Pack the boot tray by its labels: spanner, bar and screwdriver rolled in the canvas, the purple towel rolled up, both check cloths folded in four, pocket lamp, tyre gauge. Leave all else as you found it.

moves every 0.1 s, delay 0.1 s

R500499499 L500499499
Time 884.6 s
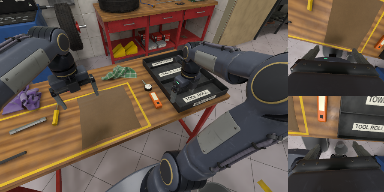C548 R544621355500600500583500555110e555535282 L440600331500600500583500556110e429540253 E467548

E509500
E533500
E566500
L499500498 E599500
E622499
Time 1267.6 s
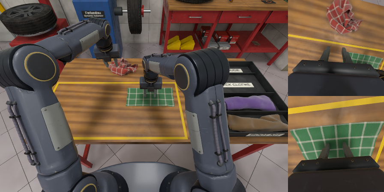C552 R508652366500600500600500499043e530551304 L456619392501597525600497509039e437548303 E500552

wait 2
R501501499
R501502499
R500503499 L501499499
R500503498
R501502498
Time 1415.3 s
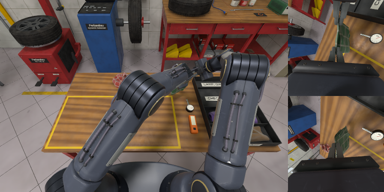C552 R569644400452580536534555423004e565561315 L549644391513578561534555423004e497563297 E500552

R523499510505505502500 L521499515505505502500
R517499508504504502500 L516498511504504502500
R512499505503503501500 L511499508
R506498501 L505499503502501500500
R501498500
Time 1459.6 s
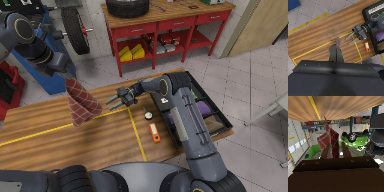C552 R451649346417511445555500417036e527589329 L426593343506595531598499483002e416537247 E500552

hold
R502499499500500501500
hold
hold
hold
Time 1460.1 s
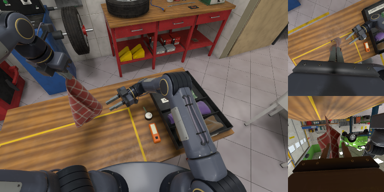C552 R451649346417510445555500417036e527589329 L426593343506595531598499483002e416536247 E500552

L501499498
hold
hold
hold
hold
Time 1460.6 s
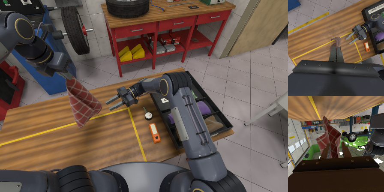C552 R451649346417510445555500417036e527589329 L426593343506595531598499483002e416537247 E500552

hold
hold
hold
hold
hold
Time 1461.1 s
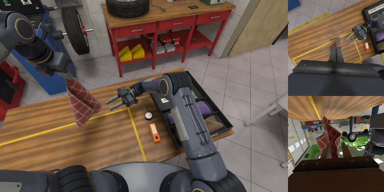C552 R451649346417510445555500417036e527589329 L426593343506595531598499483002e416537247 E500552

hold
hold
hold
hold
hold
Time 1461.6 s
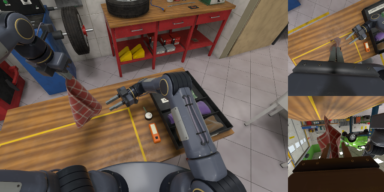C552 R451649346417510445555500417036e527589329 L426593343506595531598499483002e416537247 E500552

hold
hold
hold
hold
hold
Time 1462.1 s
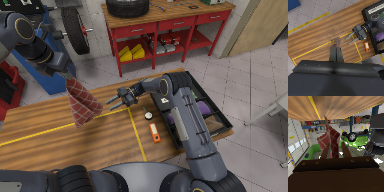C552 R451649346417510445555500417036e527589329 L426593343506595531598499483002e416537247 E500552

hold
hold
hold
hold
hold
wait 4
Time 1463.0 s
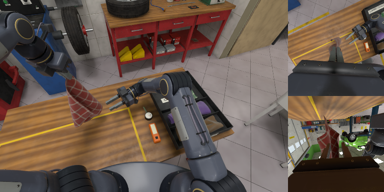C552 R451649346417510445555500417036e527589329 L426593343506595531598499483002e416537247 E500552

hold
hold
hold
hold
hold
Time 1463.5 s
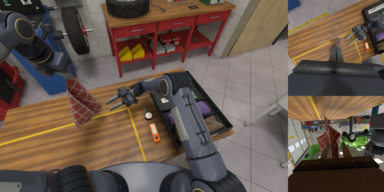C552 R451649346417510445555500417036e527589329 L426593343506595531598499483002e416537247 E500552

hold
hold
hold
hold
hold
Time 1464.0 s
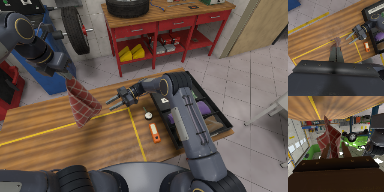C552 R451649346417510445555500417036e527589329 L426593343506595531598499483002e416537247 E500552

hold
hold
hold
hold
hold
hold
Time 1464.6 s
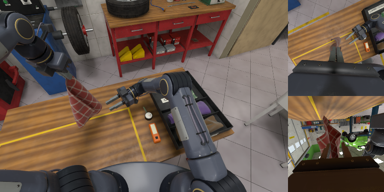C552 R451649346417510445555500417036e527589329 L426593343506595531598499483002e416537247 E500552

hold
hold
hold
hold
hold
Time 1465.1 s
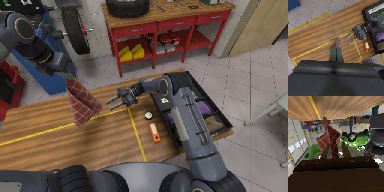C552 R451649346417510445555500417036e527589329 L426593343506595531598499483002e416537247 E500552

hold
hold
hold
hold
hold
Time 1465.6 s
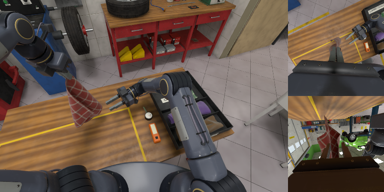C552 R451649346417510445555500417036e527589329 L426593343506595531598499483002e416537247 E500552

hold
hold
R498498496499500501496
R494496492498500503487
R490494487497500504500
R488492484497500505485
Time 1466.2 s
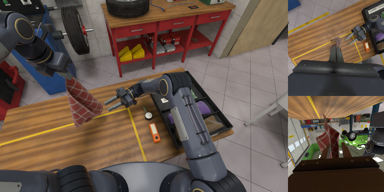C552 R449648344417507445555500417033e527589329 L426593343506595531598499483002e416537247 E500552

R486494483498500504500
R486497485
R486498487
R487499490
R491500492
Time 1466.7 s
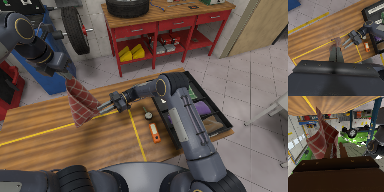C552 R441646337417502445555500417021e524588328 L426593343506595531598499483002e416537247 E500552

R494500494500500500503
hold
hold
hold
R501499499500500500496
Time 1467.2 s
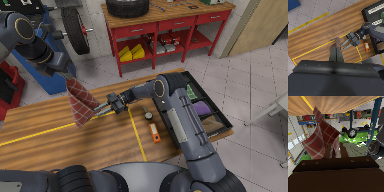C552 R439647335417502445555500417024e522588327 L426593343506595531598499483002e416537247 E500552

hold
hold
R501499499500500500506
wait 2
R501499501500500501508
R500499503
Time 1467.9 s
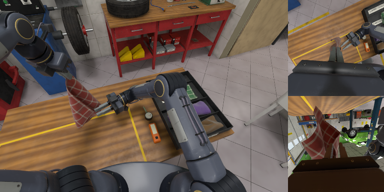C552 R439647335417502445555499417019e522588327 L426593343506595531598499483002e416537247 E500552

R499499501500500500500
R498499498
R495499496
R491499493
R490499491
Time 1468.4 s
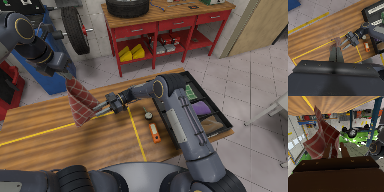C552 R436647335417502445555499417027e521589327 L426593343506595531598499483002e416537247 E500552

R491499491e491498496
R493499494
R495499495
hold
hold
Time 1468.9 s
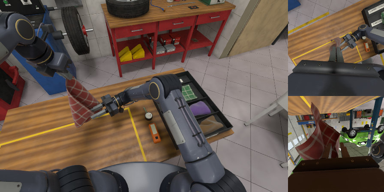C552 R432647332417502445555500417027e518589325 L426593343506595531598499483002e416537247 E500552

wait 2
R500500498500500500487
R499500497500500500473
hold
R501499498
hold
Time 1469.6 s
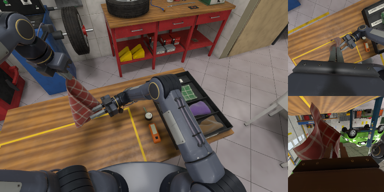C552 R431647331417502445555499417015e518589325 L426593343506595531598499483002e416537247 E500552

hold
hold
hold
hold
hold
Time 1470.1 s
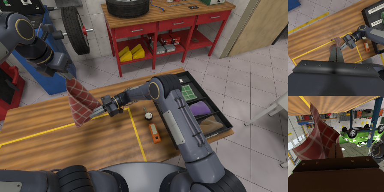C552 R432647331417502445555499417002e518588325 L426593343506595531598499483002e416537247 E500552

hold
hold
R504498500501502499500 L501500499500498500500
R507497502502503497500 L500500499499495500500
R510496504503505495500 L499500499498492500500
R511495505503506494500 L497500500497490500500
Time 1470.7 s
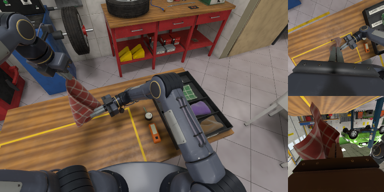C552 R432647332416503446554499416002e519586325 L426593343505595530599499485002e416536247 E500552

R512494505503507493500 L496499500497489500500
R512494505503507493500 L497499500497489500500
R512494505503507493500 L497500500497488500500
R511495505503507493500 L497500501497488500500
R511495505503508493500 L497500501497488500500
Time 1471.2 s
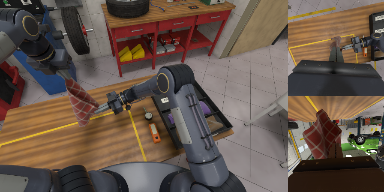C552 R439644335411518459542498409002e524573321 L424594344500597525600499507002e420535251 E500552

R511494505503508494500 L497500502497488500500
R510493504503507494500 L496500502497489500500
R510493504503507493500 L497500502497489499500
R510493504503507492500 L497500503497489499500
R510493504502508492500 L496500503497490499500
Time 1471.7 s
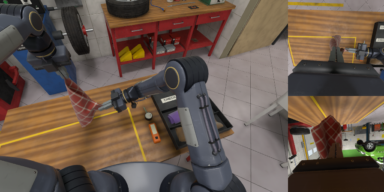C552 R444641338409531473528499404002e528562314 L421594345496598518596499529002e426533256 E500552

R510493503501508492500 L496501504497491498500e517498516
R510492501501508492500 L496502504496490498500e518499518
R509491500501508491500 L498502505496491498500
R509491500500508491500 L497502506497491498500
R509491499500508491500 L496502506497491498500
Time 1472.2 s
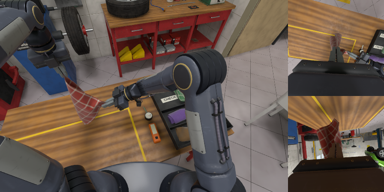C552 R449637340412546488513498401002e530551305 L419595348496599510589498546002e434532265 E500552

R509491499501508492500 L496503506496491497500
R509491499501509491500 L496504508496491497500
R509492499500508491500e497486476 L497504508497491498500
R509491499500508491500 L497504508497491498500
R508492500501508491500 L497505507496492498500
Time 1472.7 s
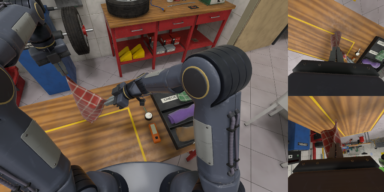C552 R454632340420560501497498400002e531542292 L416598353500600503579498561002e439534276 E500552

R508493501501508491500 L498506507496491498500
R508494501500508491500 L499506508497491497500
R508494501499507491500 L499507507497492496500
R507494502498506490500 L499508507497493496500
R507494502497506490500 L499510507497493495500
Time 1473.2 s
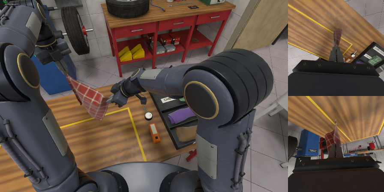C552 R457629341431572511483500401002e528538281 L415601357505600497569499572002e441538287 E500552

R508493501497506490500 L499512507497493495500
R508494501497506490500 L499514507497493495500
R507495502497506490500 L499515508497493495500
R507495502497506490500 L499517508497493495500
R507495501497506490500 L500519508497493495500
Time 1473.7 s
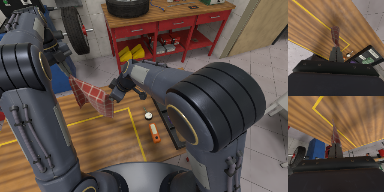C552 R462626343449585514471498404002e520538272 L413609362516598491558498582002e439544298 E500552

R507496501497506490500 L500520507497493495500
R506496502497506490500 L501520506497493496500
R505496502497505491500 L502518507497494496500
R504497502498504493500 L502515506497495496500
R504498501498504495500 L502511504498495497500
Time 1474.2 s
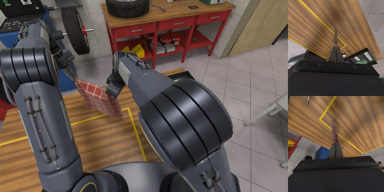C552 R465624344468594513461499408002e511541268 L413620367526596488547499588002e436552307 E500552

R503498500499503496500 L502508503499497498500
hold
hold
hold
hold
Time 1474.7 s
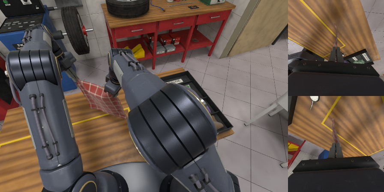C552 R466623345474596513457500410002e509542268 L414624369530594486543499590002e435555310 E500552

hold
hold
R501499499
hold
hold
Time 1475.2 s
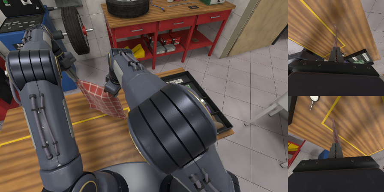C552 R465623345474596513457500410002e508542268 L414624369530594487543499590002e435555310 E500552

hold
hold
hold
hold
hold
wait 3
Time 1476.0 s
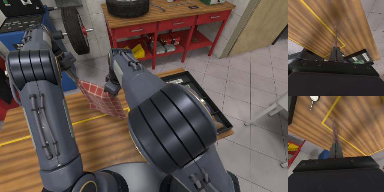C552 R465623345474596513457500410002e508542268 L414624369530594486543499590002e435555310 E500552

R501504499 L501503499
R499510495 L499507494
R489515473 L489512472
R478517449 L479515450e497479476
R475522442 L477522443
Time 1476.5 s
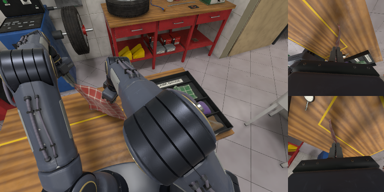C552 R463628340474596512457500410002e507542264 L411628363530594486543500590002e434552306 E500552

R476530446 L478531448
R479537454e491505486 L479539455
R483540462e494504498 L481542461
R487545468 L485545466
R490546475 L489545473
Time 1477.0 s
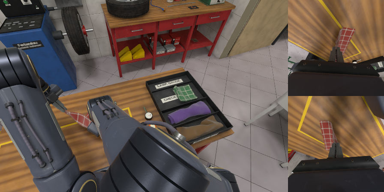C552 R450648312474596513457501410002e503544253 L398649336530594487543499590002e429548300 E500552

R496528487e485511501 L495527485
R500509496 L499508495
hold
hold
R501499499
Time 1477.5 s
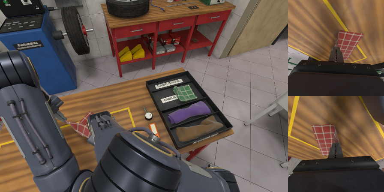C552 R448658307474596513457500410002e497548254 L396659330530594487543499590002e425551303 E500552

hold
hold
L501499500
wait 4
R501500499498501501500 L502499501498500501500
R501500500496501502500 L503500503496500502500
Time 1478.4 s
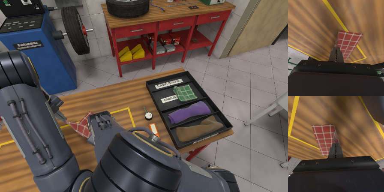C552 R448658307474596513457500410002e497548254 L396659331530594486543499590002e425551303 E500552

R503501501494501503500 L505502505494501504500
R504503502493502504500 L506504507493502504500
R505505503492503505500 L507506508492503504500
R506507505492503505500 L507507508492503504500
R507507506492502504500 L508508509492502505500
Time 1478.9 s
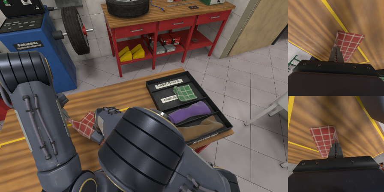C552 R449660308469595504455489411002e500547264 L398660334525594477545510589002e430556309 E500552

R507507506492502504500 L508508510492502505500
R507509507491502505500 L507509511492502504500
R507511508491501505500 L507510512492501504500
R508512510492501505500 L507512513492500505500
R509515512492500505500 L509514514492500505500
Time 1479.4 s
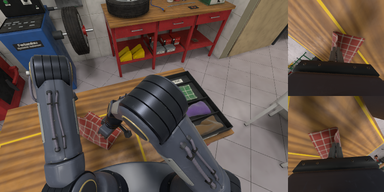C552 R452665312461591489453470417002e504549281 L402666340515590459546530583002e436566319 E500552

R510517513492500505500 L509515514492500505500
R510516514492500505500 L507516514492500505500
R509515513492500505500 L507516513493500504500
R509515512492500504500 L508516512493500504500
R509515513493500504500 L508516512493500504500
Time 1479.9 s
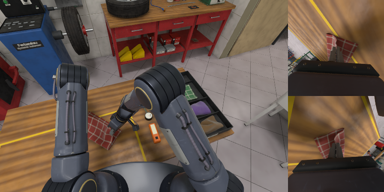C552 R456673319453585477456455422002e509558300 L405674348508584447543545578002e440582329 E500552

R509516514493500504500 L508516513493500504500
R508514512494500504500 L508514511494500504500
R506512509495500503500 L507512508495500503500
R505508506496500502500 L505508506496500502500
R504506505497500502500 L503505504497500502500
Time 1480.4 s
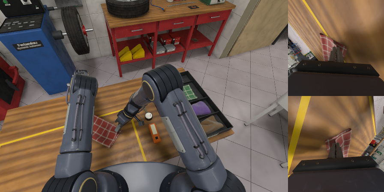C552 R460682326447578466460442429002e512570312 L409683355502577436540558571002e441599334 E500552

R503503502 L502502502
hold
hold
L501498499
hold
